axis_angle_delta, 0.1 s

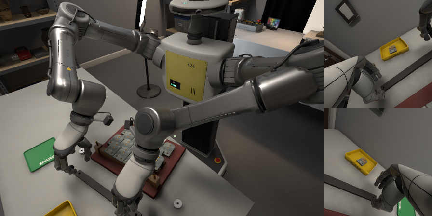R 682 -29 80, 1 -1 -100, 100 -8 1, 34, tips 14 25 134, 25 76 135, 7 76 135, -11 44 71. L 653 185 79, -2 0 -100, -100 -10 2, 35, tips 14 -25 134, 25 -76 135, 7 -76 135, -11 -43 71. Base. Camera 772 408 589, -58 -50 -64, -63 78 -4

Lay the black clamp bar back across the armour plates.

right position: 0.5 -0.1 -1.7; rotation: 0.00 0.01 1.00 9.0; gripper: 3.5; thumb: 0.0 0.0 0.0; index: 0.0 0.0 0.0; middle: 0.0 0.0 0.0; ring: 0.1 0.0 0.0
left position: 0.7 -1.1 -2.2; rotation: -0.08 -0.54 0.84 1.2; thumb: 0.0 0.0 -0.1; index: 0.0 0.0 0.0; middle: 0.0 -0.1 -0.1; ring: 0.0 0.0 0.0
base: 0.0 0.0 0.0
